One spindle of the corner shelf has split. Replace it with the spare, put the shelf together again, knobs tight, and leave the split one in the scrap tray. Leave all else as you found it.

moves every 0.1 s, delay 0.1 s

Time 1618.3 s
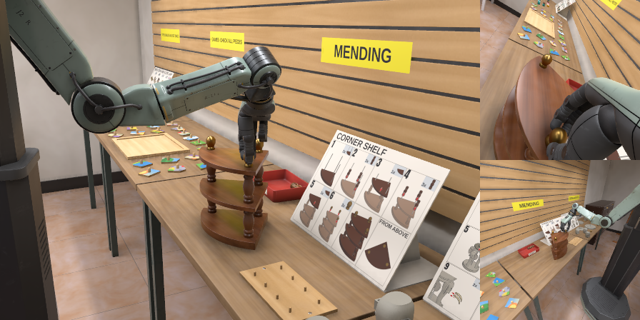C517 R504585531500600500500500600019t519537648i531575649m508576650r487552568e429544476

R500500500500518500500
R500500500500518500500
R500500500500518500500
R500500500500518500500
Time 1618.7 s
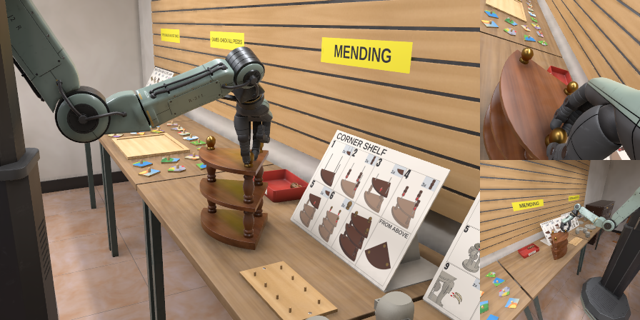C517 R504585531499600501528500596019t519537648i531575649m508575650r487552568e422548475

R500500500500518499500
R500500500499518499500
R500500500499518500500
R500500500500518500500
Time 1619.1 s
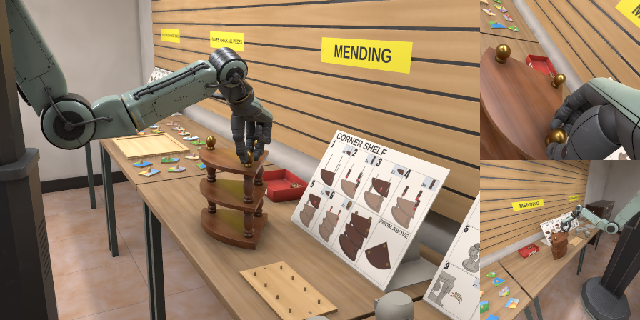C517 R504585532500600500554500584019t519537648i531575649m508575650r487552568e415551474

R500500500500518500500
R500500500500517500500
R500500500500517500500
R500500500500518500500
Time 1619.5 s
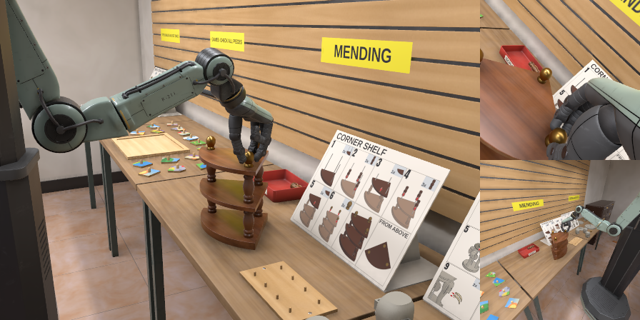C517 R504585532500600501575500566019t519537648i531574649m508575650r487552568e410552474

R500500500500518500500
R500500500499518500500
R500500500499518500500
R500500500500518500500
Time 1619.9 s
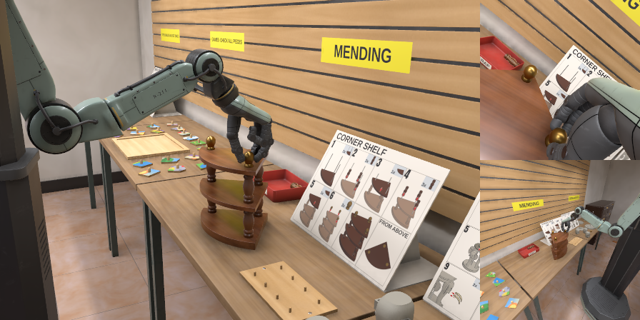C517 R504585532500600501590500543019t519537648i531574649m508575650r487552568e407553476

R500500499500518500500
R501500500499518500500
R501499500499518500500
R501499500500517500500
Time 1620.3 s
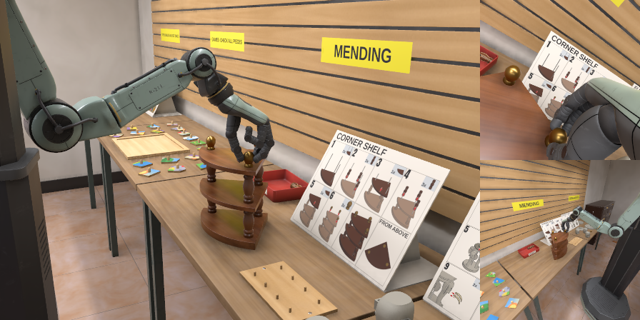C517 R504585532500600500599500516019t519537648i531574649m508575649r487552568e406553478

R501500500500517500500
R500500500500518500500
R500500500500518500500t500520494i498492498m500491496
R501500500499518500500
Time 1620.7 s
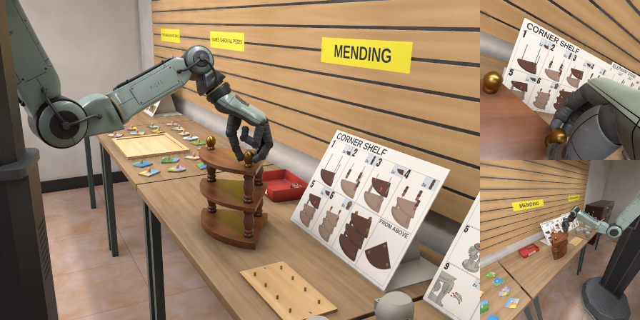C517 R504585532500600501599500488019t519537648i531574649m508575649r487552568e407552482

R500500500499518500500
R500500499500518500500
R500500499500518501500t501518495i499493498m500491496
R500500500500518501500t501517495m500492496
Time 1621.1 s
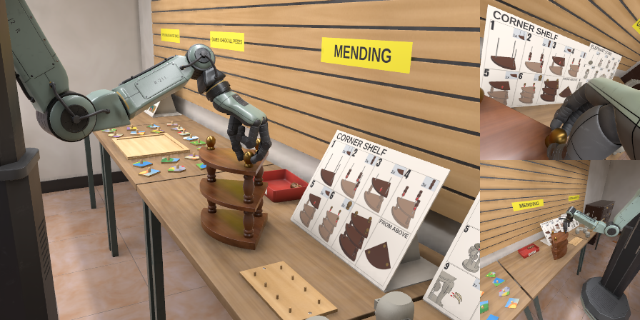C517 R504585532501600501592499461019t518537648i530574649m508575649r487552568e410550487

R500500500499517500500t501516495i499494498
R500500500499517500500
R500500500500518501500
R500500499500518501500t502517495i498493498m499491496
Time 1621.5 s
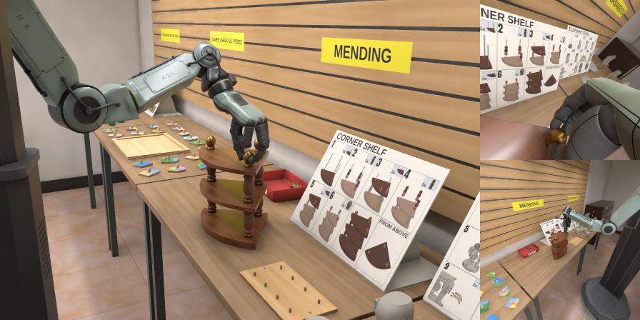C517 R504585532501600500578499437019t518537648i531574649m509576649r487552568e414546492

R500500499500518500500t502519494i498492497m499490496
R500500499500518500500t502520494
R500500499500518500500m500490496
R500500499499516501500t503522493i499491497m500489495
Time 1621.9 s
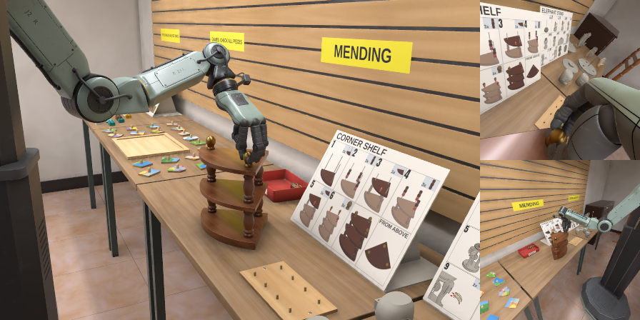C517 R505585532501600500557500418019t518537648i530574649m508575649r487552568e420542498

R500500500499512501500i498490497
R500500500500508500500t503523492
hold
hold
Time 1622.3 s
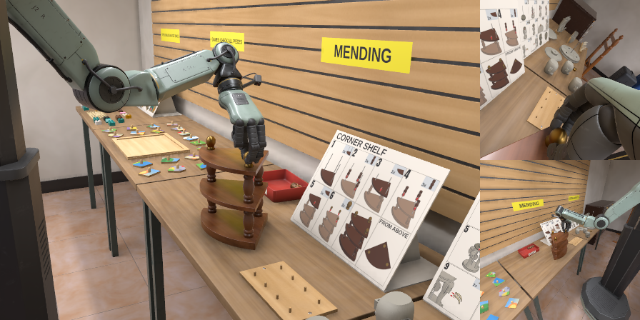C517 R505585532501600500540500408019t519537648i530574649m508575649r487552568e424538502

Rt502518495i499492498m499491497
Rt501507498i500497499m500496499
Rt500499500i500500499m501500500
Ri500501500m500501500
hold
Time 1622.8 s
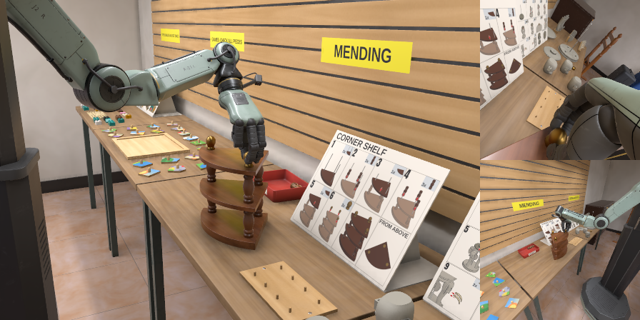C517 R505585532500600500540500408022t519535648i531575649m509576649r487552568e424538502

Rt499500500i499501501m500501500
Rt500498500i499502500m500503500
Rt500493500i500507500m500508500r500499503
Rt501488500i500513500m500511500r500498506
Rt501491500i500510500m500508500r500499506
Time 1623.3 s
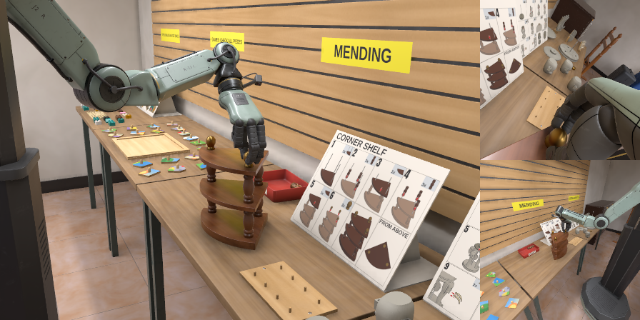C517 R505585532500600500540500408032t519531648i530581650m508582649r487552569e424538502

Rt500496500i500505500r500499506
Rr500499505
Rr500498505
R500500499
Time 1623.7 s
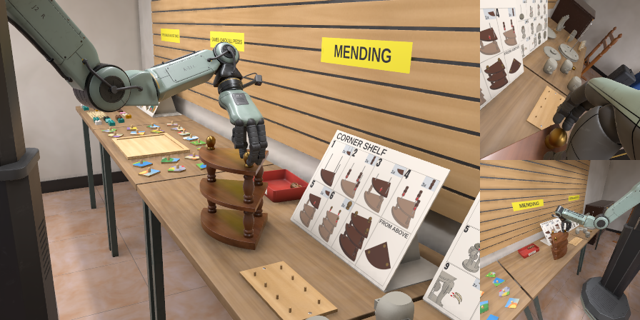C517 R505585532500600500540500408045t519524648i530589650m508588649r487550577e424538502

R501500498500499500500
R501500498500493500500
R500499499500485500500
R499500499500475500500
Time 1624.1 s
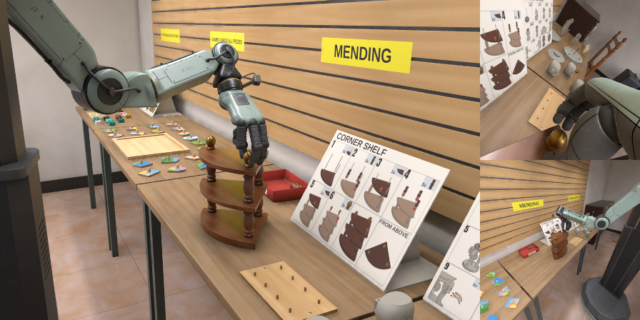C517 R505585532500600500547500412045t519524648i530589650m508588649r487549579e424539501

R500500499500466500500
R500500499500463500500
R499500500500463500500
R500500500501463499500
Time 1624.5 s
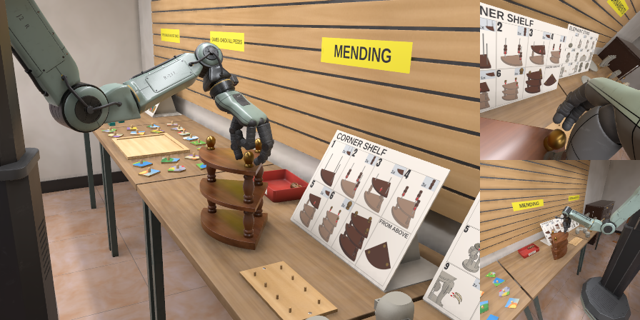C517 R505585531499600499584500446045t519524648i530589650m508588649r487548579e415546492

R500500500501462499500
R500500499501463500500
R500500499501466500500
R500500500501467499500
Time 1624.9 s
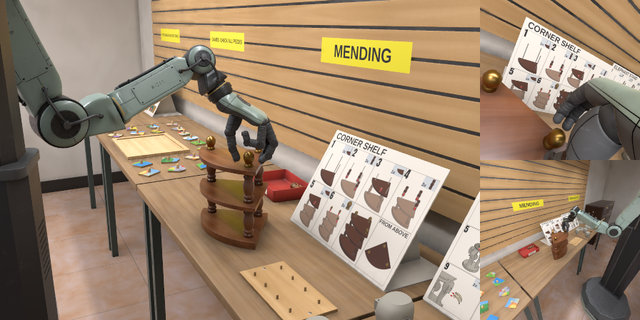C517 R505585531500600499600500500045t519524648i530589650m508588649r487549579e407552481

R500500500501467500500
R500500500501467500500
R500500500501467500500
R500500499501468500500
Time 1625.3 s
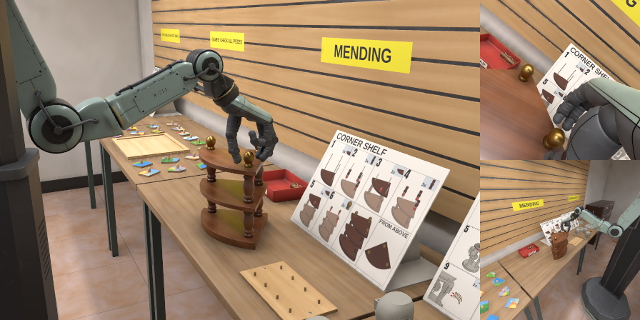C517 R505585531500600499587500549045t519524648i530589650m508588649r487549579e407553476

R501500500501467501500
R501500500501466501500
R500500500500465501500
R500500500500463501500
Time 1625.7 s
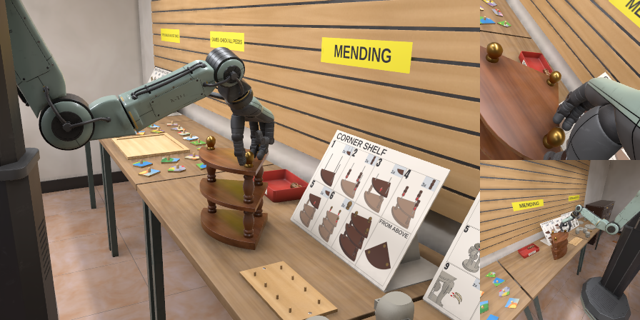C517 R505585531501600500551500586045t519524648i530589650m508588649r487549579e414551474

R500499500501462501500
R500499500501463501500
R500500500500463501500
R500500500500462501500
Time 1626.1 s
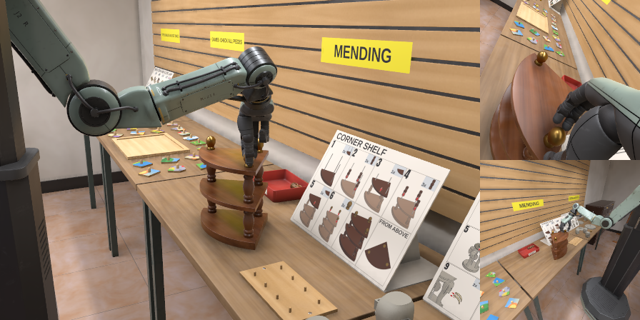C517 R505585531501600500496500600045t519524648i530589650m508588649r487549579e428544476

R500499500500462501500
R500499500499462501500
R500499501499463501500
R500498501500464501500
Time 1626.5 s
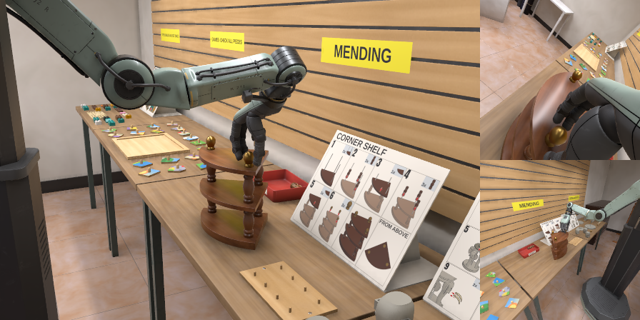C517 R505585531501600500441500581045t519524648i530589650m508588649r487549579e443532482

R499498500500466501500
R499498500499467500500
R500499500499471500500
R500499500499477500500
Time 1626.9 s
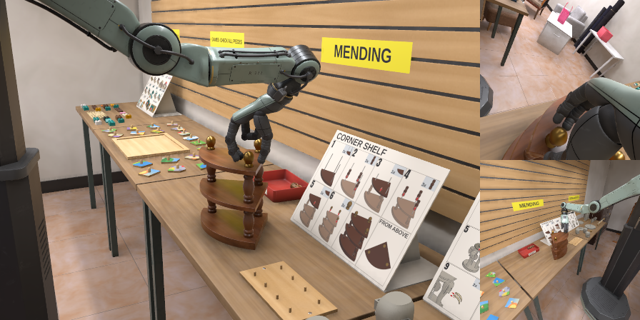C517 R505585531500600501409500541045t519524648i530589650m508588649r487549579e455517490

R500499500499484500500
hold
hold
hold
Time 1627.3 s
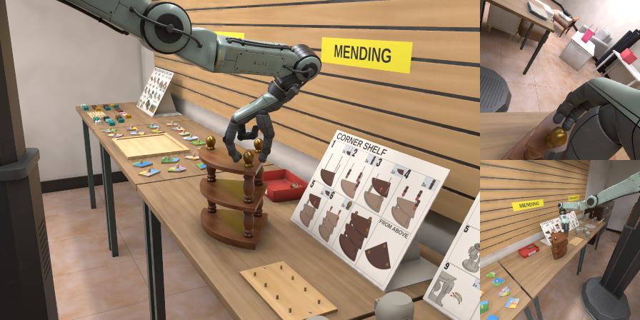C517 R505585531500600500403500522045t519524648i530589650m508588649r487549579e460507496

hold
Rt500502500i500497500m500497500
Rt500506500i500494500m500494500
Rt500509500i500491500m500491500
Rt500510500i500490500m500490500
Rt500509500i500496500m500496500
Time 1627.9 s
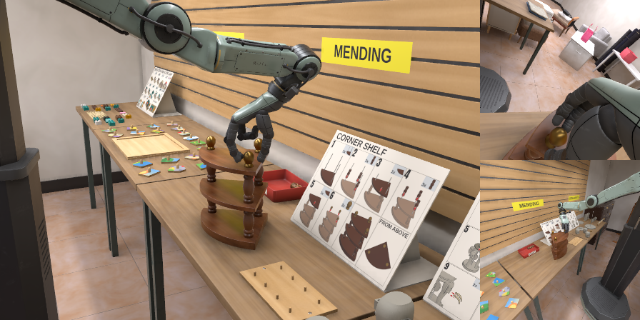C517 R505585531500600500403500523034t519530648i530583650m508582649r487549579e460507496

Rt500502500i500496500m500496500
Rt500498500i500496500m500501500
Rt502514496i499491498m499491497r500500499
Rt504532488i498484494m499484493r500500496
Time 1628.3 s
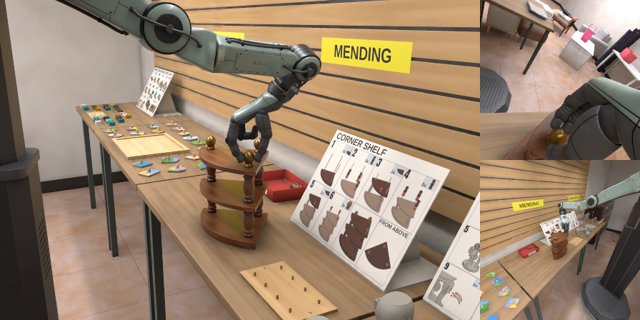C517 R505585531500600500403500523024t519535648i531576650m508578650r487549579e460507496

Rt504536485i497482493m499482492
Rt503530489i498485495m500486494r500500496
Rt503529489m500485494r500500497
Rt503527490m500486494r500500497
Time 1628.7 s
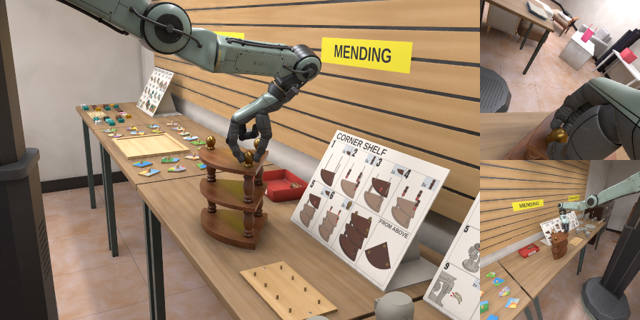C517 R505585531500600500403500523018t519538648i531575650m508576649r487549575e460507496

Rt503524492i498487496m499487495r500501497
Rt502521493i498489496m499488496r500501497
R500500499500502500500t502518495i498490497m499490497r500501497
R500500500500506500500t502517495i498491497r500501497
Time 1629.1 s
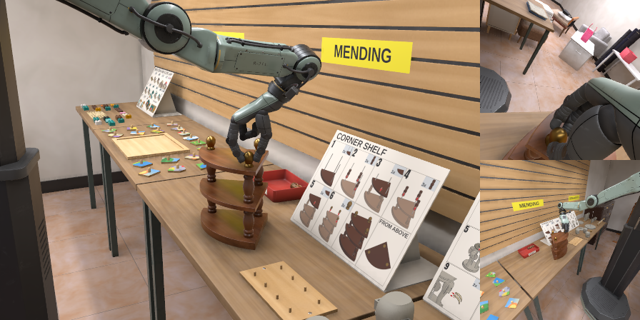C517 R505585531500600500403500523019t519538648i531575650m508576650r487550571e460507496

R500500500500511500500
R499500500500515500500t502519494i498490497m500490496r500501498
R499500500500517500500t502520493i498489496m500489495r500501499
R500501500501518500500t502521493
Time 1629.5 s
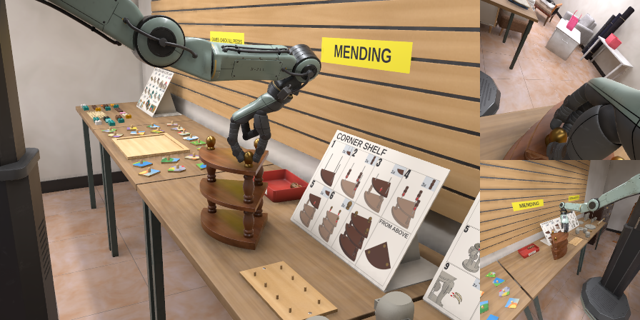C517 R505585531500600499409500541019t520538648i531575650m507576650r487551568e457513493

R500500500501519500500t501515496i499492498m500492497
R499500500500519500500t501516495i498491497m500491497
R499500500500519500500
R499500500500518500500
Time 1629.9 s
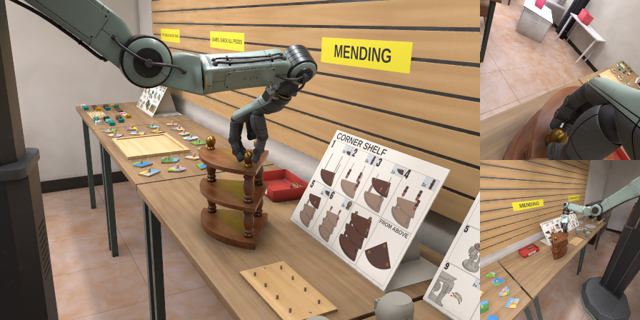C517 R505585531500600500424500565019t520538648i531575650m508576650r487551568e452523487

R499500500500518500500
R499500500500519500500
R500500500501518500500
R500500500501518500500i499492498
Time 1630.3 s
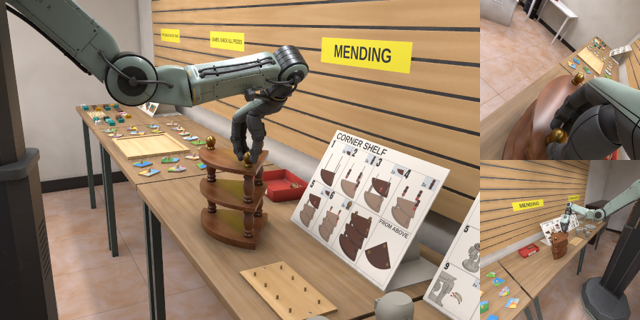C517 R504585531499600500446500584019t519537648i530575649m508576650r487551568e445531482

R500500501500519500500
R500500501500518500500
R500500500500518499500
R499500500500518499500t501518494i498491497
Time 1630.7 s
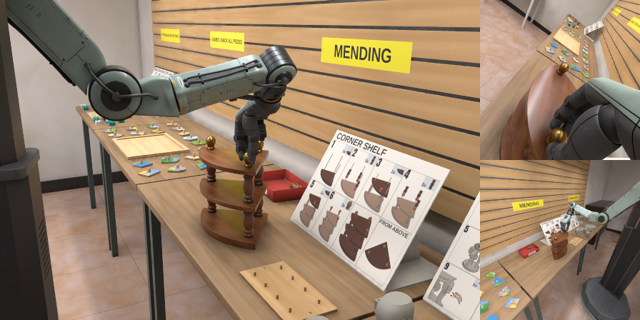C517 R504585531499600500472500596019t520537648i531575650m508576650r487551568e438537479

R500501500500518500500
R500501500500519500500t501520494i498490497m500490496
R500500500500519500500t501522492i498489496m500489495
R500500500500518500500t501524492i498488496m500488495
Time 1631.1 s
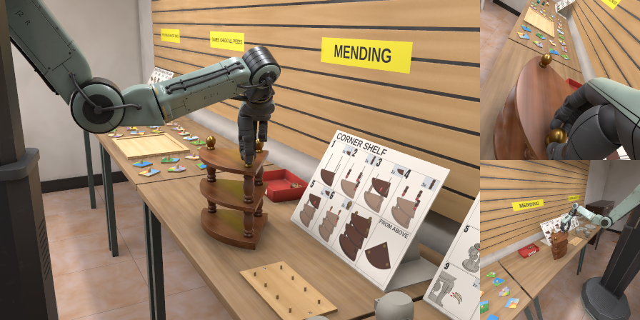C517 R504585531500600500501500600019t519538648i531575650m508576650r487551568e430543476

R501500500500518500500t501521493i499490497m500490496
R501500500500518499500t501516495i499492498m500492497
R500500500500518499500t501517495
R500500500500519500500t501520494i498491497m499490496
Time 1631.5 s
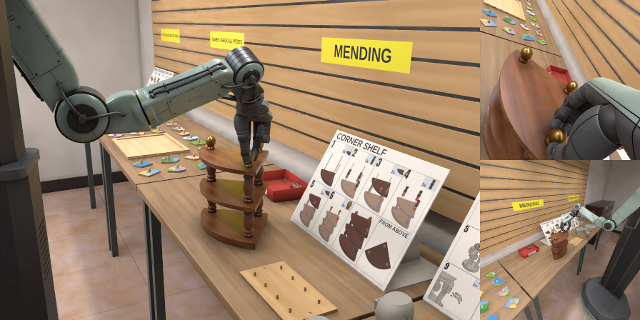C517 R504585531500600500529500596019t519537648i531575650m508576650r487551568e422547475

R500501500500519500500t501521493i498490497
R500501500500518499500m499489495
R500501500500518500500
R500501500500518500500
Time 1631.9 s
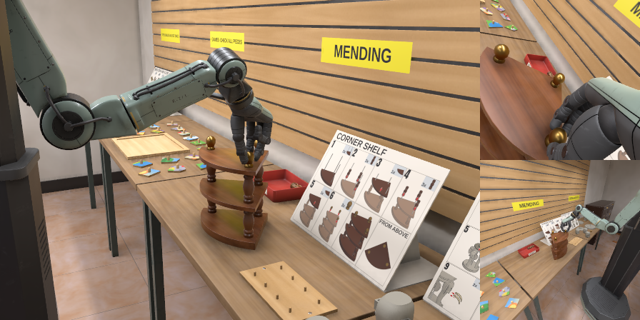C517 R504585531500600501555500583019t519538648i531575650m508576649r487551568e415551474

R500501500499518500500t501518494i498491497m500491496
R501501500499518500500t502520493i498490497m500490496
R501501500500519499500t502522493m500489496
R501501500500519499500t502523492i498489497
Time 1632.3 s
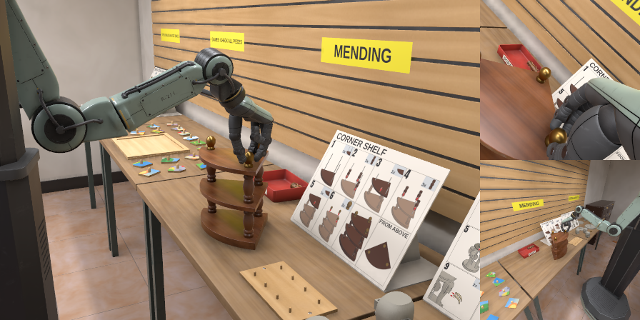C517 R504585532500600500577500564019t519537648i531574650m508575649r487551568e410552475

R501501500500518500500t502524491i498489496m500488495
R501501500500518500500t502524492m500489495
R501501500499516500500t502523492
R501501500499512500500
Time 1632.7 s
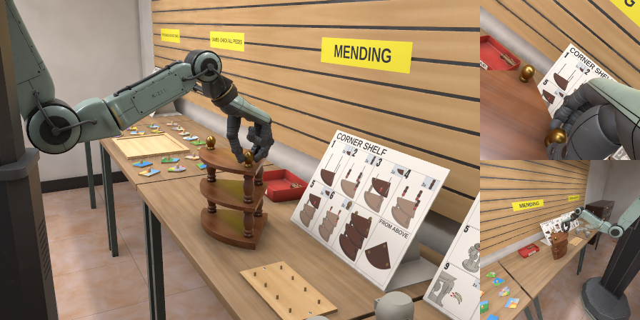C517 R504585532500600501592499540019t519537648i531574649m508575649r487551568e406553475

R501501500500508500500
hold
hold
R501501500499503500500
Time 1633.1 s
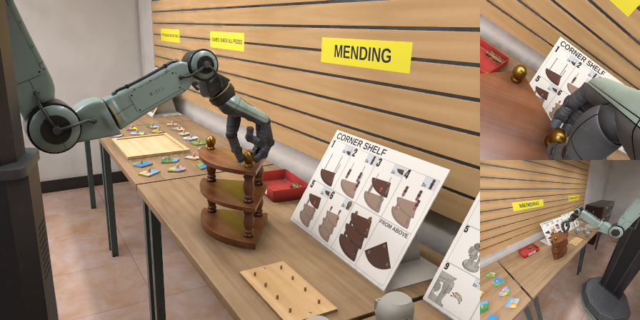C517 R504585532500600501595499531019t519537648i531574649m508575649r487551568e406553476

R501500500499507500500
R501500500500511500500
R501501500500514500500
R501501500500516500500
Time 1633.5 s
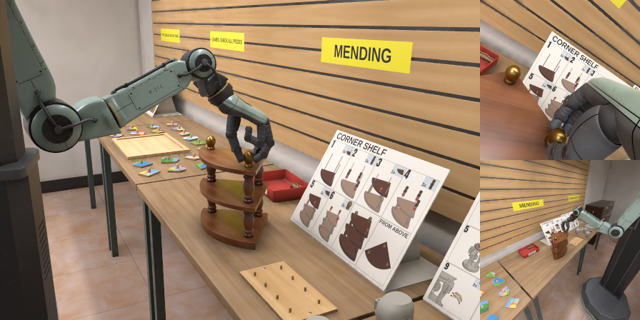C517 R504585532500600501598499517019t519537648i531574649m508575649r487551568e406553478

R501500500500516500500
R501500500499516500500
R501500500499515500500
R500501500500512500500t502525492
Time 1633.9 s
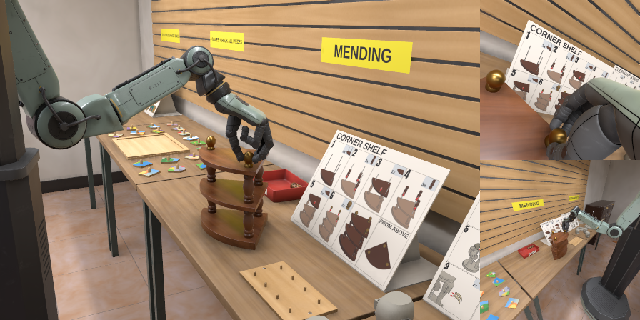C517 R504585532501600500600499493019t519537648i531574649m508575649r487551568e406552481

R500501500500509501500
hold
hold
R500500500500504500500t503523492i498490497m499489496
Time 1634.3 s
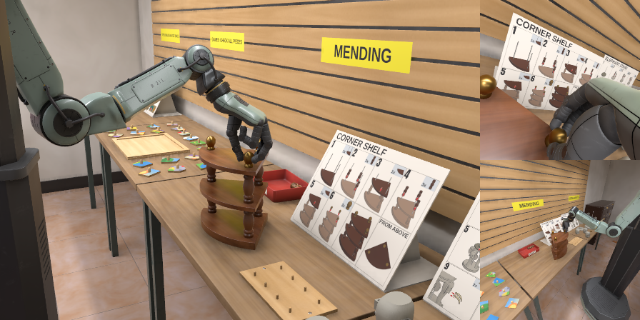C517 R504585532500600500598500482018t519537648i531574649m508575649r487551568e408551483

R501500500500508500500
R501500500500511500500t502520494i498492498m500491497
R500500499500514500500t502516495i498494498m500493497
R501500500499516500500t502518494i498492497m500492496
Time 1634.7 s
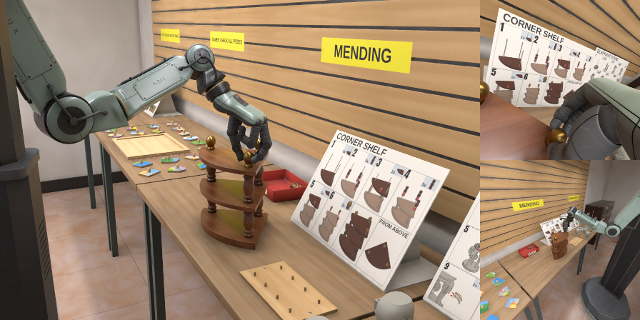C517 R504585532500600501595500469019t519537648i531575650m508575650r487551568e409551485

R501501500499516500500t502520493i498491497m500491496
R501500499500516500500t502519494i499492498m500492497
R501500499500516500500t503526491i498489497m500489496
R501500499500513501500t504529489i498487496m499487495
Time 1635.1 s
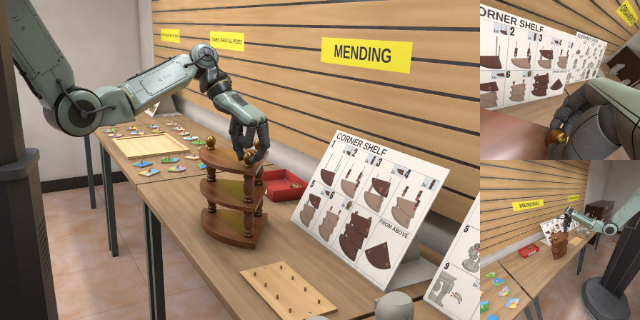C517 R504585532501600500584499446019t519537648i531574650m508575649r487551568e412548489

R501500500500509501500
Rt504528490i498488496
R500500499500501500500t504526491i498489496m500488495
Rt503525491i498490496m500489495
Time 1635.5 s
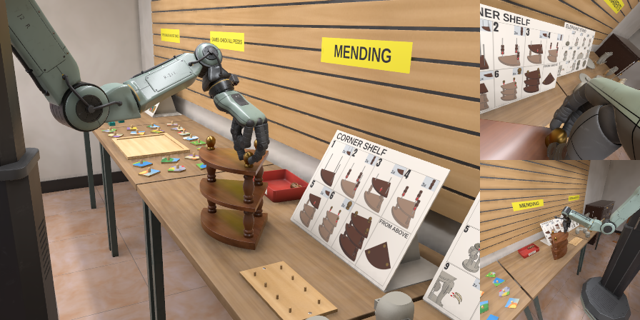C517 R504585532501600500578500437018t519537648i531574650m507575649r487551568e415546493

Rt503523492i498491497m500490496
R501500499500501500500t503521493m500491496
R501500499500504500500
R501500499500507500500i498491497
R501500499500511500500
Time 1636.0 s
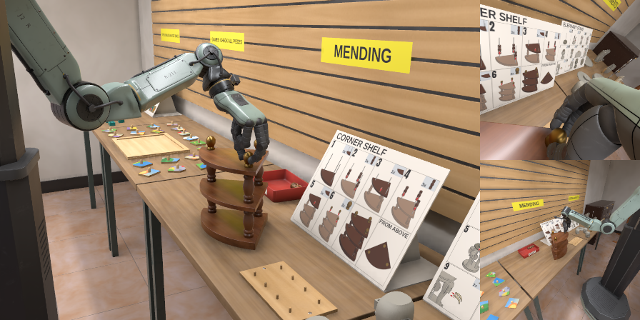C517 R505585532501600500575500434019t519537648i531574649m508575649r487551568e415546493

R500500499500514500500
R500500499499515501500t503523492m500490496
R501500499499516501500
R501500499500516500500t503524492i498489497m500489496
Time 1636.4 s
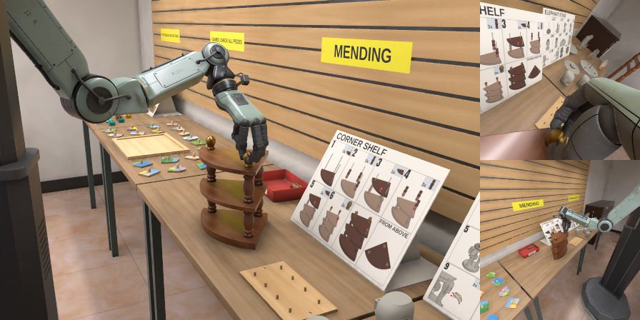C517 R505585532500600500559500420019t519537648i531574649m508575649r487551568e419543497

R500500499500515500500
R500500499500512500500
R500500499500509501500
R500500499500505501500t504523493i498491497m500490496
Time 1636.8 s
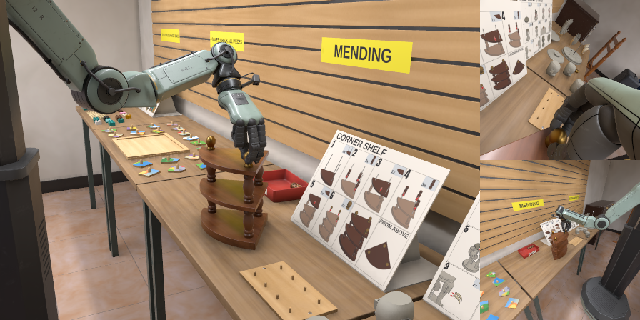C517 R505585532501600500542499409019t518537648i531574650m508575649r487551568e423539501

hold
Rt504521493i498492497m500491496
Rt504520493
Rt503515495i499494498m500493497
Rt501505499i500498500m500498500
Rt500500501i500500501m500500501
Rt500499500i500501500m500501500
hold
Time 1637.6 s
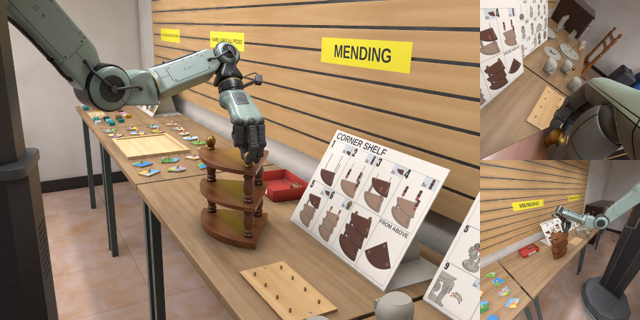C517 R505585532500600500540500408022t518535649i531575650m508576650r487551568e425537502

R500501500t500500499i500501499m500501499
Rt500498500i500503500m500504500
Rt501494500i499509500m500508500r500499503
Rt501489500i500511500m500510500r500498507
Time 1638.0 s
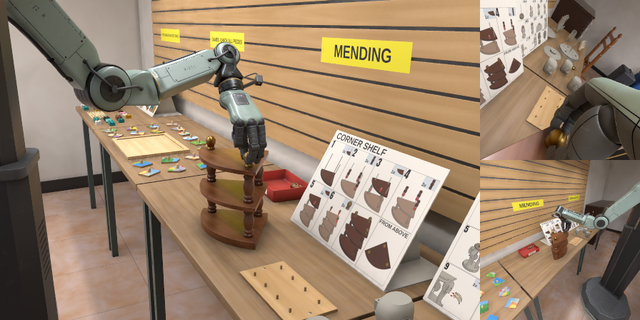C517 R505585532500600500539500408026t518533648i531577650m508579649r487551568e425537502

Rt501492500i500509500r500497508
Rr500499507
Rr500500505
hold
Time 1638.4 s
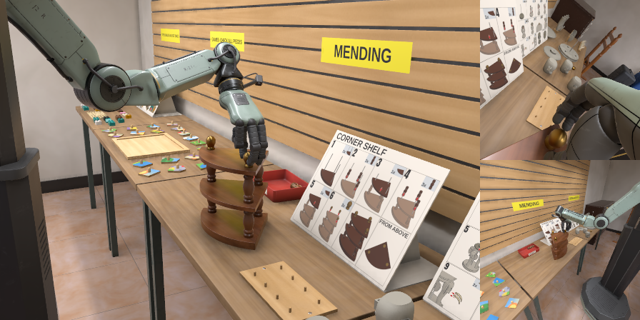C517 R505585532500600500539500408045t519524648i531588650m508588649r487549577e425537502

R499500500r500500502
R498500499500499500500
R499500499500493500500
R500499500500485500500
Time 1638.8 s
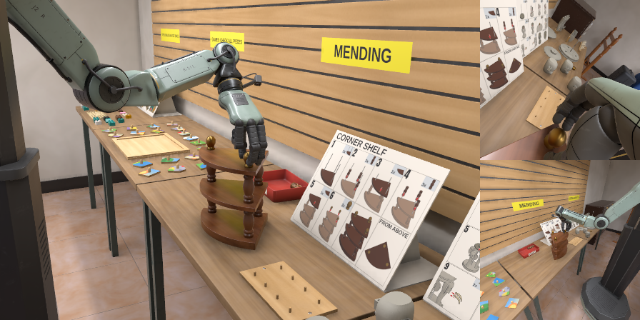C517 R504585532500600500541500409045t519524648i531588650m508588649r487549579e424538502

R499500500500475500500
R499500500500468499500
R499500499500466499500
R500500499500466500500
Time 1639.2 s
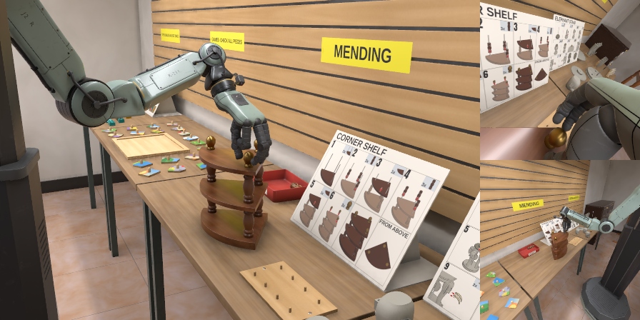C517 R504585532500600500574500433045t519524648i531588650m508588649r487549579e417544495

R500501500501465500500
R500501500501465500500
R500500499501466499500
R499500499501467499500
